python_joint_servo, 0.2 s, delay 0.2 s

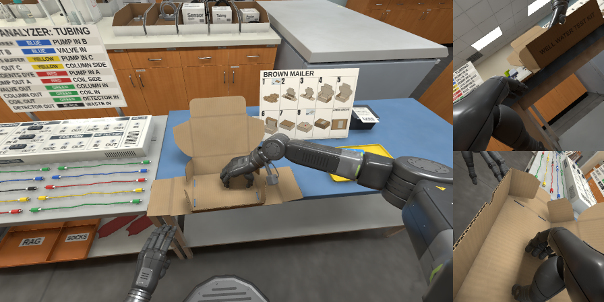R joints 67 37 -87 91 93 -47 -40, 445 -62 817, 1 1 -100, 10 99 1, 60, tips 16 8 124, 21 82 125, 4 82 125, -12 83 122, -27 86 109. L joints -43 15 -9 111 6 20 -2, 267 170 746, 72 -18 -67, -65 17 -74, 96, tips 15 13 123, 22 -106 124, 4 -107 125, -13 -107 121, -28 -104 102. Torso joints 308. Base. Head -3 46. Camera 81 -4 1398, 68 -3 -74, -5 -100 0
right.servo_j([1.171, 0.642, -1.515, 1.587, 1.630, -0.823, -0.694])
right.gripper.move(0.060)
right.move_thumb(0.016, 0.008, 0.124)
right.move_index(0.021, 0.082, 0.125)
right.move_middle(0.004, 0.082, 0.125)
right.move_ring(-0.012, 0.083, 0.122)
right.move_little(-0.027, 0.086, 0.109)
left.servo_j([-0.752, 0.256, -0.156, 1.939, 0.110, 0.347, -0.038])
left.gripper.move(0.096)
left.move_thumb(0.015, 0.013, 0.123)
left.move_index(0.022, -0.106, 0.124)
left.move_middle(0.004, -0.107, 0.125)
left.move_ring(-0.013, -0.107, 0.121)
left.move_little(-0.028, -0.104, 0.102)
torso.move(0.308)
base.move(0.000, 0.000, 0.000)
head.move(-0.050, 0.801)

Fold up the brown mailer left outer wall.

right.servo_j([1.148, 0.642, -1.516, 1.572, 1.637, -0.808, -0.725])
right.gripper.move(0.057)
right.move_thumb(0.015, 0.011, 0.124)
left.servo_j([-0.656, 0.038, -0.137, 1.727, 0.088, 0.571, -0.137])
left.move_index(0.022, -0.107, 0.124)
head.move(-0.052, 0.800)
